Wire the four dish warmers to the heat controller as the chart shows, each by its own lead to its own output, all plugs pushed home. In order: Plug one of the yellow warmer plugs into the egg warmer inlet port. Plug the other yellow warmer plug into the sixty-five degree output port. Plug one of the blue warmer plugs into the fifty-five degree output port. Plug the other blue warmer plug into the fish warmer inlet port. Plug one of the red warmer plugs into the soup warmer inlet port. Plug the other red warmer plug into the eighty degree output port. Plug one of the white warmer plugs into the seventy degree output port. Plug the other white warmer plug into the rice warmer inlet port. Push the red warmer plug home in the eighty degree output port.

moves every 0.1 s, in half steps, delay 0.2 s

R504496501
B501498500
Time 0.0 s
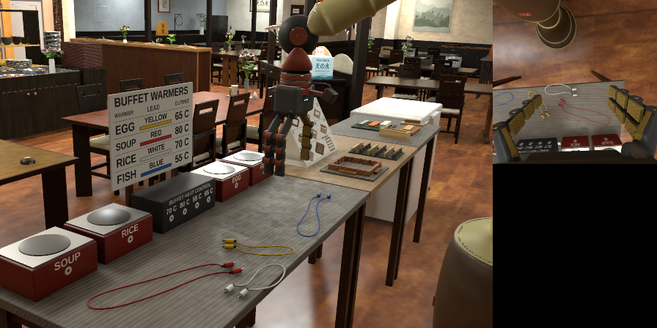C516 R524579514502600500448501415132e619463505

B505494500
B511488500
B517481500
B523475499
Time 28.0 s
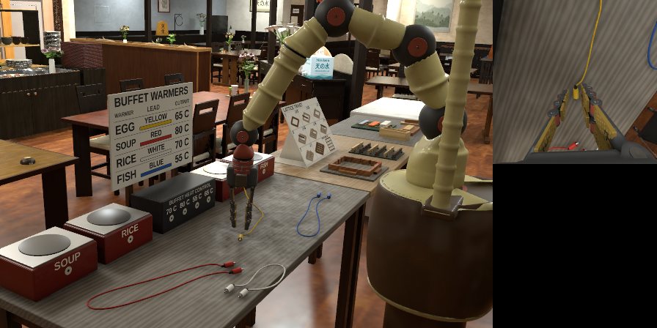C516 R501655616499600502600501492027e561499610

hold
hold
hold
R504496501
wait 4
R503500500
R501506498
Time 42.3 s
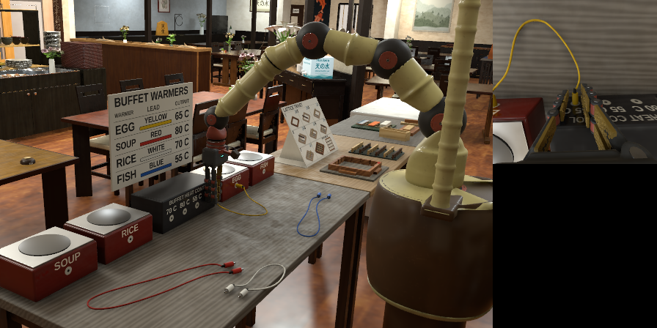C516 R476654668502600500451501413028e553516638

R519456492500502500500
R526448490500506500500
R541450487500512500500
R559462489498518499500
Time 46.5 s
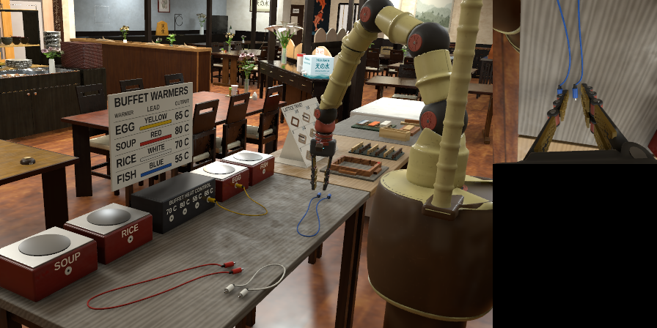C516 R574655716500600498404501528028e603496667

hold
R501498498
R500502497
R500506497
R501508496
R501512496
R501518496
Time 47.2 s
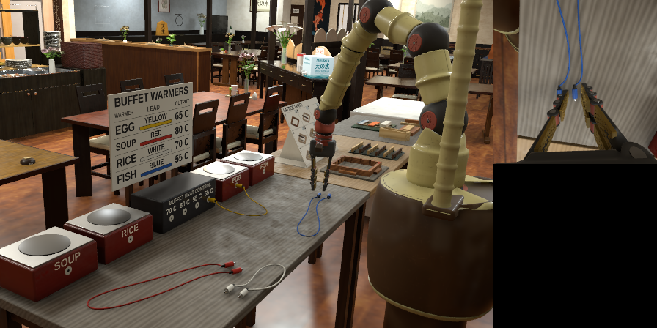C516 R574657716500600498404501528028e603497668

R501522496
R500522497500498500500
R500518497
R500514497
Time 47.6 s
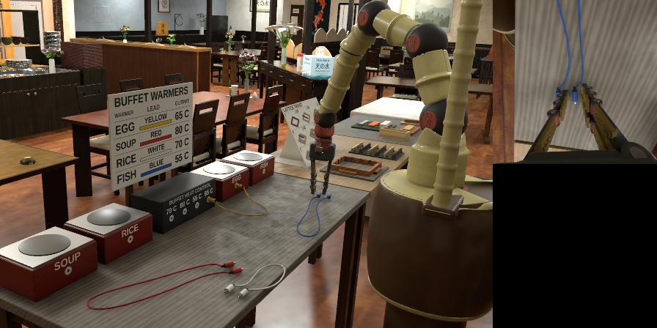C516 R574661716500600498404501528028e602501670

R503508497
R503502497
hold
hold
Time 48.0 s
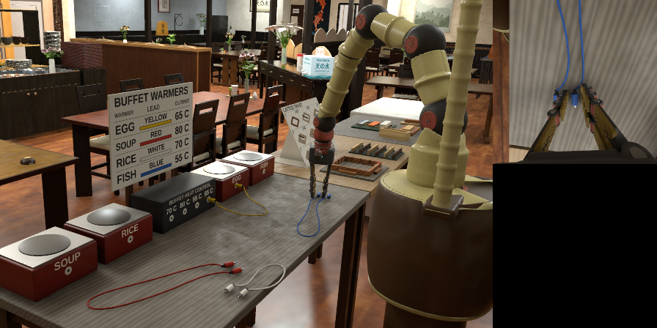C516 R574663716500600498404501527028e601502671

hold
R503502497501500498472
hold
hold
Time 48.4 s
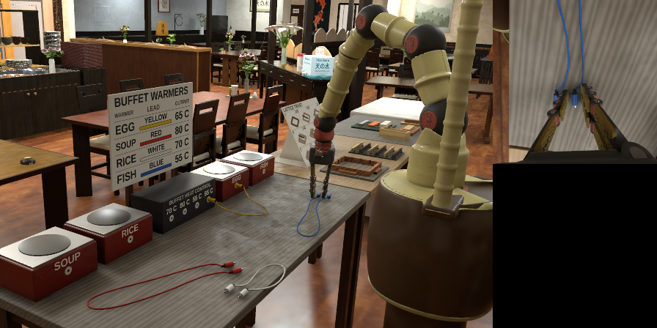C516 R574663716500600498404500527028e601502671

hold
hold
hold
hold
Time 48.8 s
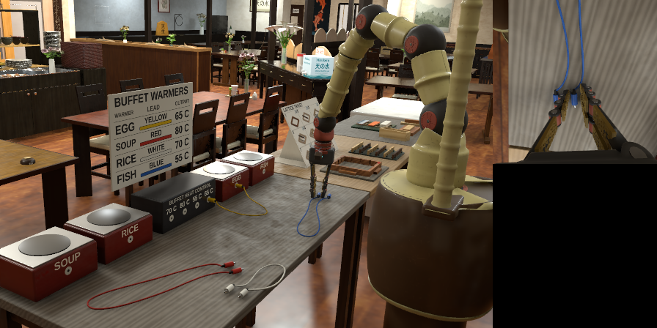C516 R574664716500600498404500527017e601502671

hold
R504500495
hold
hold
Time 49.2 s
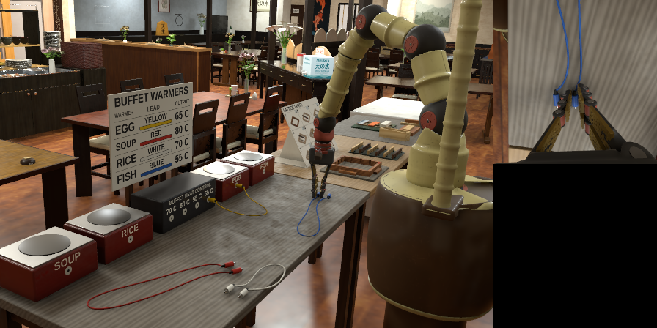C516 R574664716500600498404500527013e601502671

hold
R504496495
R504492495
R501484496
R497474495
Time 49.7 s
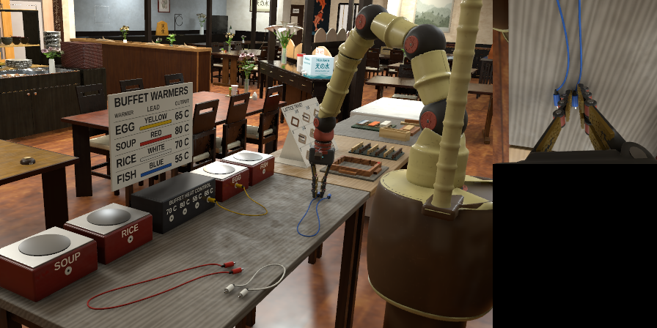C516 R574663716500600498404501527013e601502671

R494464492500498500500
R492458488500496500500
R484452482500492500500
R478450474500490500500
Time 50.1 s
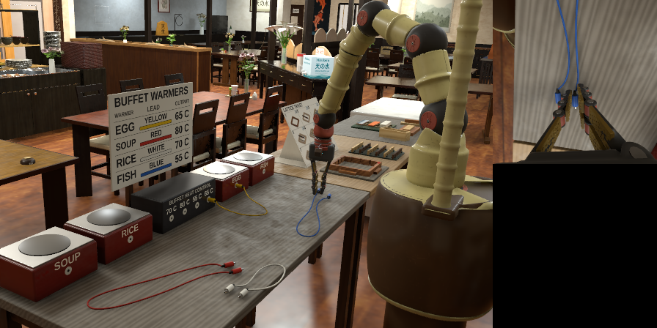C516 R573658715500600498403501526013e602498667

R468450463498484499500
R460456457498480499500
R455464450499476502500
R453474444499476502500
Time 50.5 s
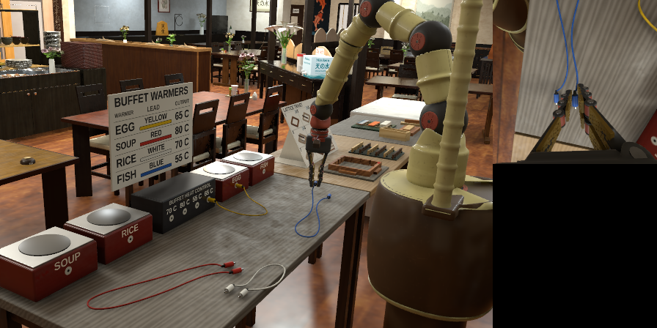C516 R567648708501600498401501516013e601491660

R452478442499474502500
R447482441500474500500
R446484443500474500500
R446488443499474502500
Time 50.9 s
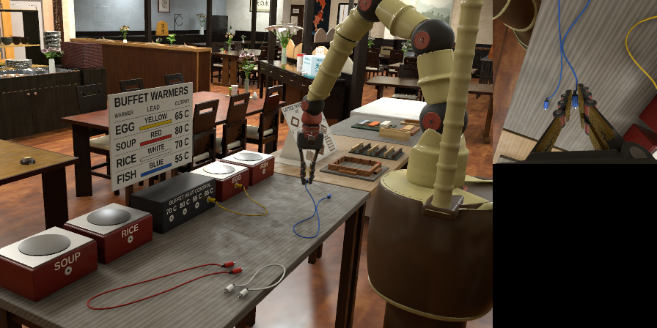C516 R557644697501600499400501498013e597488652

R446490443499472502500
R444492442499472502500
R444494442499474502500
R446494443499474502500
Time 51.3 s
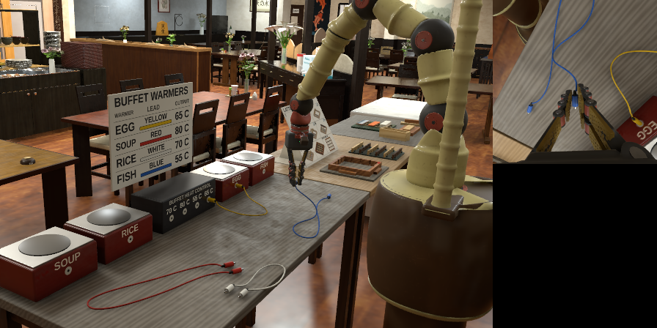C516 R545643686502600499402501479013e591487645

R445496444499474502500
R443498446499472502500
R442500447499472502500
R444502452499474502500
